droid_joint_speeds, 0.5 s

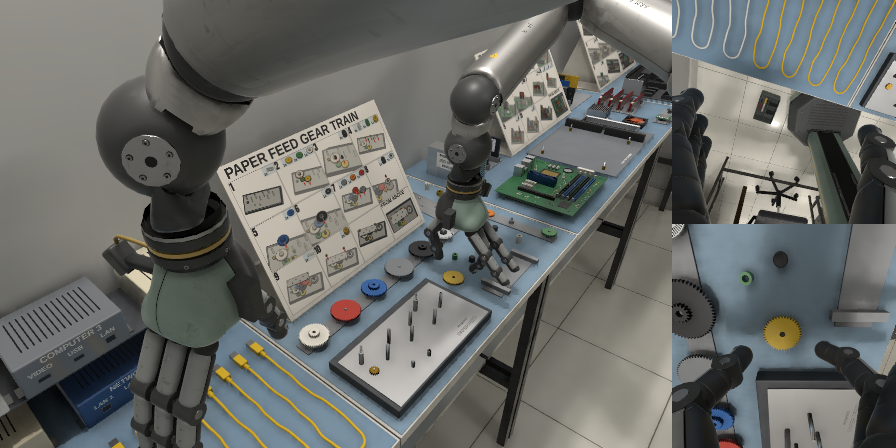R joints 113 41 -127 125 -63 3 -3, 424 -208 850, 0 0 -100, -99 15 0, 54, tips 0 -37 145, 23 101 130, 0 35 146, -23 101 130. L joints -18 145 19 113 -56 42 -125, 474 341 1076, 0 0 -100, 0 -100 0, 126, tips 0 76 145, 23 -74 147, 0 -74 147, -23 -74 147. Torso joints 681. Base. Camera 233 533 1426, 44 -71 -55, -87 -49 -5

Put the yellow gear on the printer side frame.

[-0.02, -0.01, 0.00, -0.01, 0.01, -0.01, -0.01, 0.57, 0.000, 0.000, 0.000, 0.000, 0.000, 0.000, 0.000, 0.000, 0.000, 0.000, 0.000, 0.000, 0.00, 0.00, 0.00, 0.00, 0.00, 0.00, 0.00, 0.00, 0.000, 0.000, 0.000, 0.000, 0.000, 0.000, 0.000, 0.000, 0.000, 0.000, 0.000, 0.000, 0.000, 0.000, 0.000, 0.000]
